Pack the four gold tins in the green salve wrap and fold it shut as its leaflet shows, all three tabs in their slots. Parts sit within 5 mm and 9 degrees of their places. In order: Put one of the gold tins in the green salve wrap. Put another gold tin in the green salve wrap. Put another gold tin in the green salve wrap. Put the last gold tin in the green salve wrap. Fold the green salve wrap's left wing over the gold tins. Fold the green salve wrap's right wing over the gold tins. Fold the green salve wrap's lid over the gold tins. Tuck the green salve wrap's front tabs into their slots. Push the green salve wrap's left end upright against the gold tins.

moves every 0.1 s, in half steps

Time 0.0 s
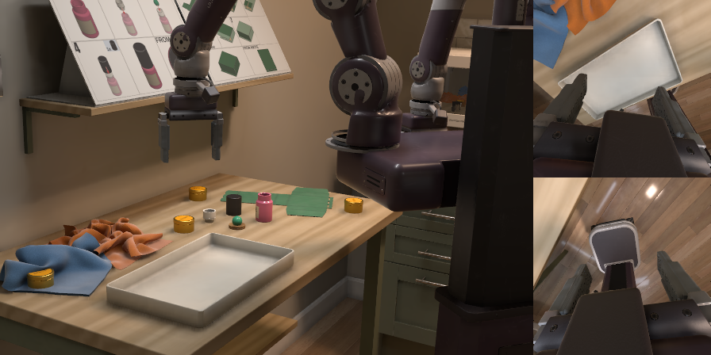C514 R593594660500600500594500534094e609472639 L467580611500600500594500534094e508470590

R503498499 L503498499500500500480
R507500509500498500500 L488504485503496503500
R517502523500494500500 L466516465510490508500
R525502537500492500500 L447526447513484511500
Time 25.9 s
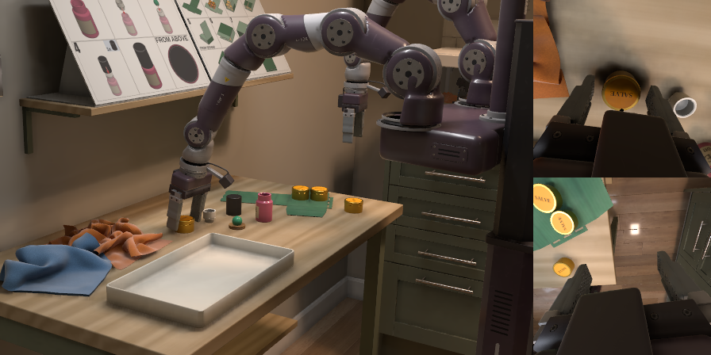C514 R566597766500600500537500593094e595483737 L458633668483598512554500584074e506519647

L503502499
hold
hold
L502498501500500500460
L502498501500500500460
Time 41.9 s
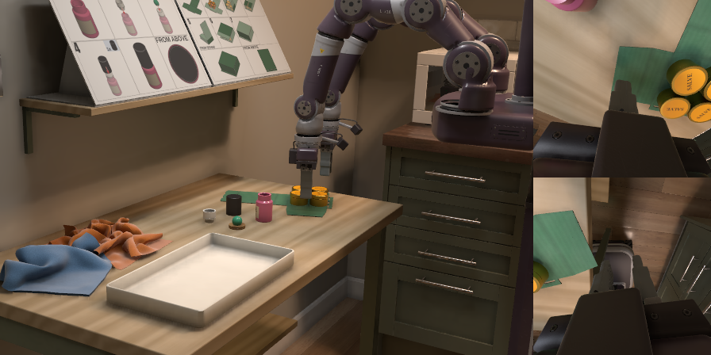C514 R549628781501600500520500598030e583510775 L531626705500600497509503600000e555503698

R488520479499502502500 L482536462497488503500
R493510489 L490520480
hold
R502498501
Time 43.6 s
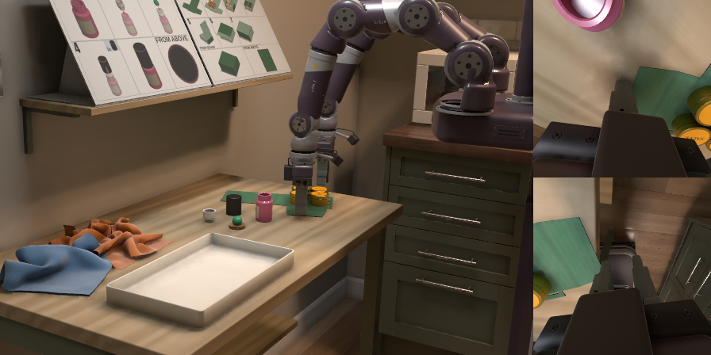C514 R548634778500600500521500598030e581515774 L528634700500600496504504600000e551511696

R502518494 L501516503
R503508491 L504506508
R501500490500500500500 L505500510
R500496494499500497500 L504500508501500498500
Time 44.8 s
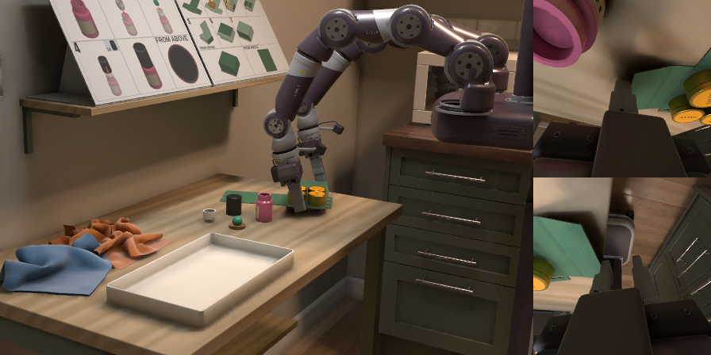C514 R547631776528595489511508599029e578525775 L528631702529596503514492599000e547516693

R499486491471490511500 L503482510531510502500
R499486485469496515500 L504482514535504510500
R499488478472502513500 L505484521535498515500
R499492472480504514500 L508484532535494515500
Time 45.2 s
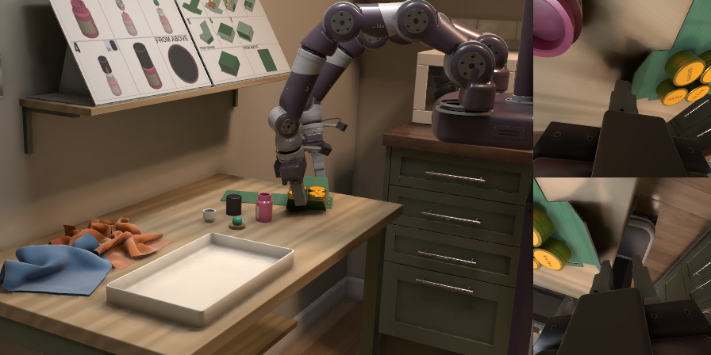C514 R546629772519594470507529595029e579523780 L529628706522594527517469594000e547512686

R497492465491504514500 L508484543535492515500
R498482459502506513500 L507476553535490515500
R497470454511508512500 L507468560531488513500
R497466448519508513500 L509472565526488509500
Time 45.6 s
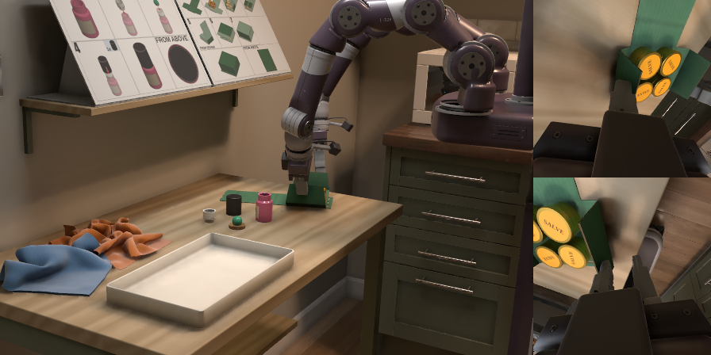C514 R545626764509595471508528596029e581515775 L530624716511587547514451586000e551509685

R496472446526508511500 L513484566519490507500
R496482446528508512500 L512500557511492504500
R496492450529506514500 L507510545505492504500
R498500457527504520500 L507516528504496501500
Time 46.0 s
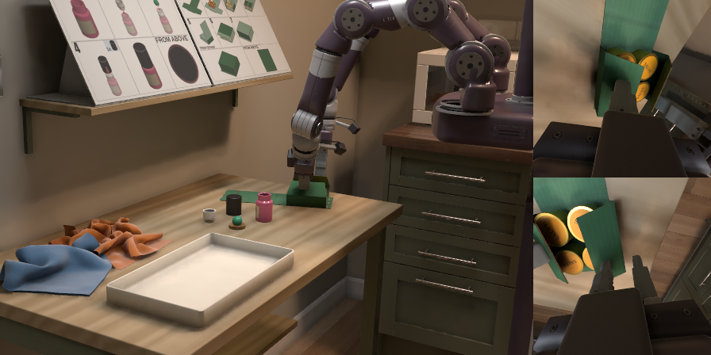C514 R544622753498600491512509599029e583506760 L531623728503583555511445583000e554511690

R498506463520502526500 L505516515504500499500
R497508465513502530500 L506514506
R498508463508500531500 L503510503
R501506462506500532500
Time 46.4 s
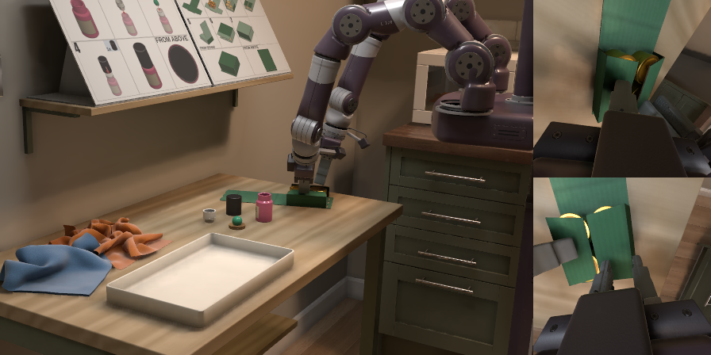C514 R543624743475597503512500599029e588506750 L532626729504582557510443581000e554514691

R503504463504500531500 L504502501
R502502469502500530500
R499498474503500529500
R500498483498502523500e554534502
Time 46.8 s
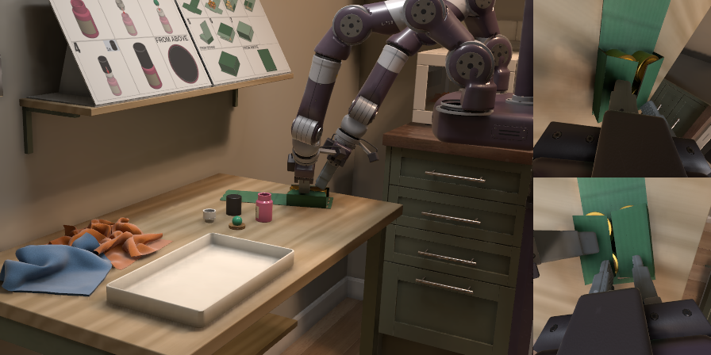C514 R542624737455589505512500599030e607517747 L532626729503582557510443581000e554514691

R500498489490502516500
R500498494487500512500e519510511
R501498496488500511500
R503500499487502508500
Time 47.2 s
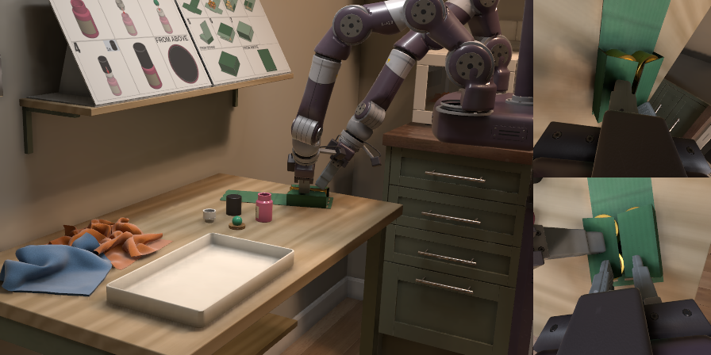C514 R542624735447585498512510599030e612519749 L532626729504582557510443581000e554514691

R504498508488502509500
R506500513492500506500
R505500515497500501500e491494507
R502502511506500500500
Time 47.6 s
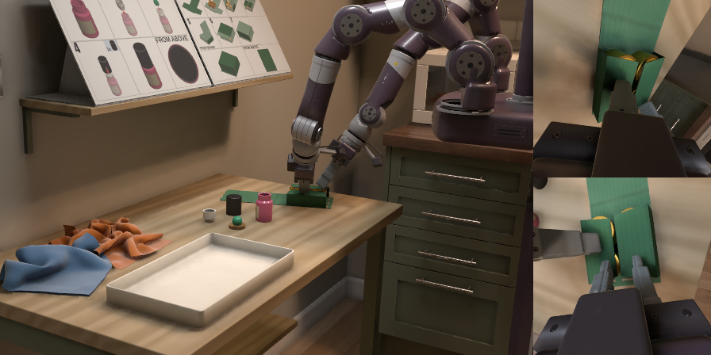C514 R543624738445583495512514598029e612518751 L532626729504582557510443581000e554514691

R499506504520500498500
R501506498527500497500
R503502499518500498500 L504502501500500500500
hold
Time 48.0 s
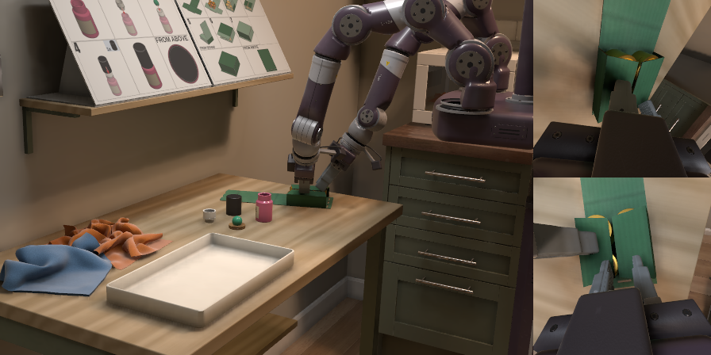C514 R542625737446584506512501599029e604515745 L532626729503582557510443581000e554514691

hold
R502498501500500500500
hold
hold
hold
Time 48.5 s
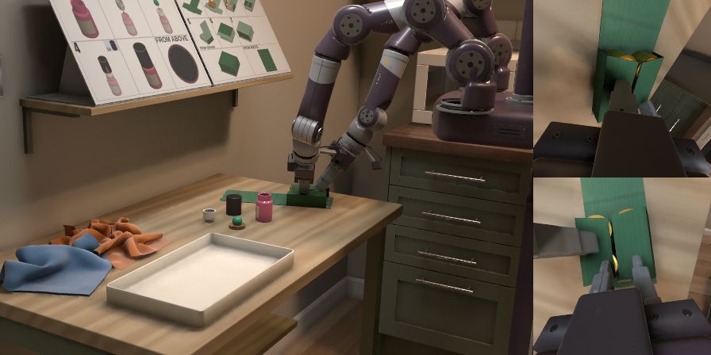C514 R543625737446584507512500599030e604515744 L532626729503582557510443581000e554514691

R500496500500504500500
R499494497500506500500
R498496493497504501500
R499498491493502502500
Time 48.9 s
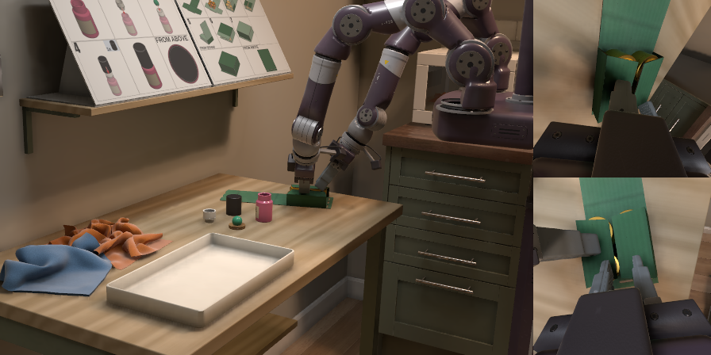C514 R542625737446584508515501599030e603515743 L532626729503582557510443581000e554514691

R499498491487500502500
R500498494482500502500
R503500497487500502500
R504500499493498502500
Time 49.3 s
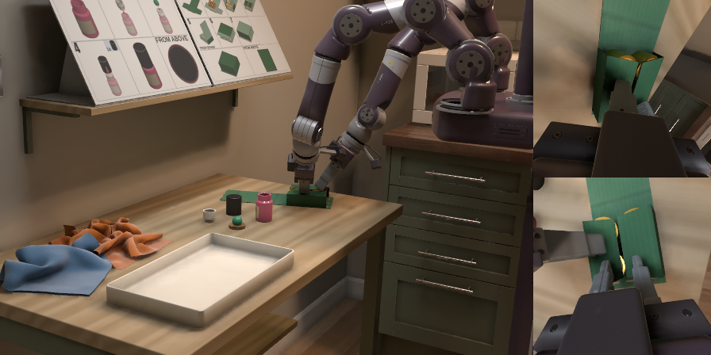C514 R542625735445584500515510598030e607517747 L532626729503582557510443581000e554514691

R502500505496500501500
R503500510
R504500512
R504500512
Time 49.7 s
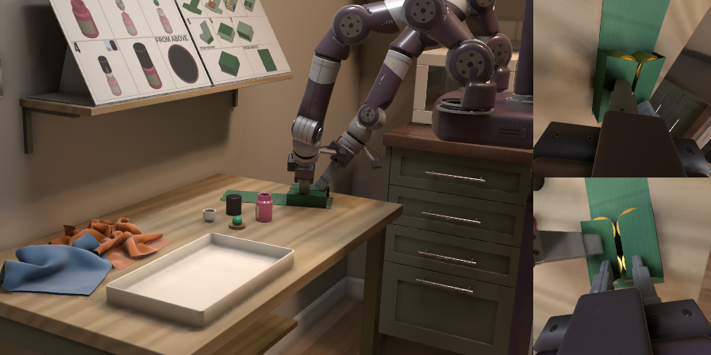C514 R542625736445583498515512598029e609518749 L532626729503582557510443581000e554514691

R503500510
hold
hold
hold
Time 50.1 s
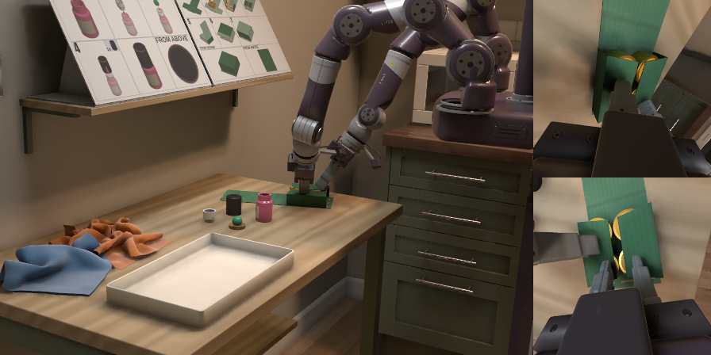C514 R542625737445583498515512598029e609518749 L532626729503582557510443581000e554514691

R501502498513500498500
R501504498524500498500 L497500501496500499500
R503504499519500500500 L473488497482504496500
R502504501509500505500 L443478493466508494500
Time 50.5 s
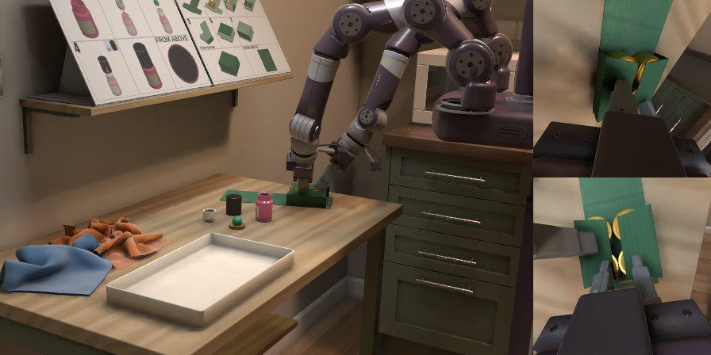C514 R542625737445583508515501599030e604516744 L529625729505585553510447584000e553512692

R504504501503500510500 L420486491460510492500
R504504501500500511500 L409502487458508494500
R504506501500500511500 L419520482454502503500
R504508501502500511500 L434530483451498512500
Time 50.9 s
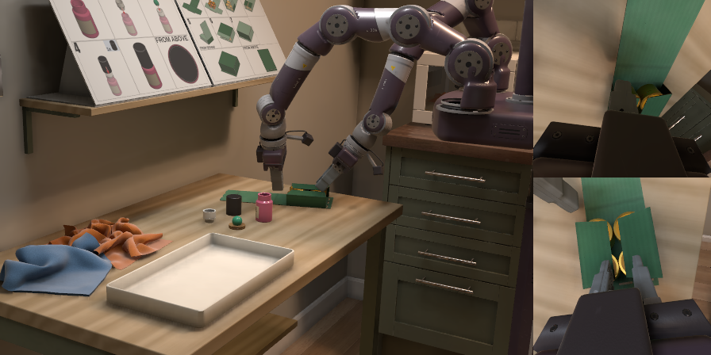C514 R542625737439579509515500599029e607518743 L514625727512595529513469594000e547516699

R504510501502500511500 L453540488454496517500
R504512501500500511500 L468544493457494519500
R504514501500500511500 L482530498474496514500
R504518501500500511500 L492510499488498509500
